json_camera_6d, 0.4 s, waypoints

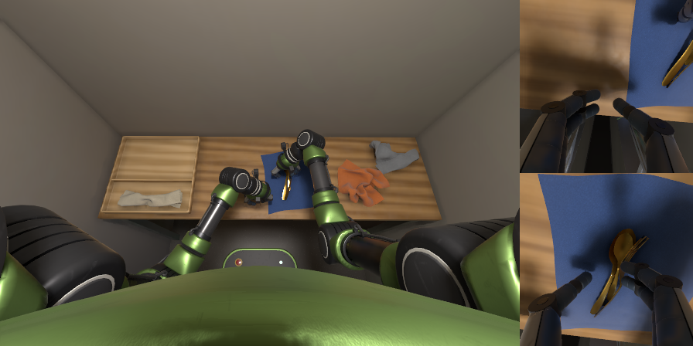R 109 2 966, 0 40 91, 96 -26 11, 40, tips 0 -29 146, 12 28 147, -12 28 147. L -7 110 893, 0 41 91, 100 0 0, 18, tips 0 18 146, 12 -17 147, -12 -17 146. Base. Head 0 66. Camera 918, 0 -41 -91
{"right": {"position": [0.109, 0.002, 0.966], "rotation": [-0.282, -0.877, 0.389, 0.959, -0.259, 0.110], "gripper": 0.040, "thumb": [0.000, -0.029, 0.146], "index": [0.012, 0.028, 0.147], "middle": [-0.012, 0.028, 0.147]}, "left": {"position": [-0.007, 0.110, 0.893], "rotation": [-0.004, -0.913, 0.408, 1.000, -0.004, 0.001], "gripper": 0.018, "thumb": [0.000, 0.018, 0.146], "index": [0.012, -0.017, 0.147], "middle": [-0.012, -0.017, 0.146]}, "base": [0.000, 0.000, 0.000], "head": [0.001, 1.150]}

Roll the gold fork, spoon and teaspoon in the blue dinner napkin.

{"right": {"position": [0.093, -0.021, 0.953], "rotation": [-0.281, -0.877, 0.389, 0.960, -0.259, 0.110], "gripper": 0.028, "thumb": [0.000, -0.021, 0.145], "index": [0.012, 0.020, 0.146], "middle": [-0.012, 0.021, 0.146]}, "left": {"position": [0.012, 0.112, 0.894], "rotation": [-0.004, -0.913, 0.408, 1.000, -0.004, 0.001], "gripper": 0.017, "thumb": [0.000, 0.018, 0.146], "index": [0.012, -0.017, 0.147], "middle": [-0.012, -0.017, 0.147]}, "base": [0.000, 0.000, 0.000], "head": [0.002, 1.149]}
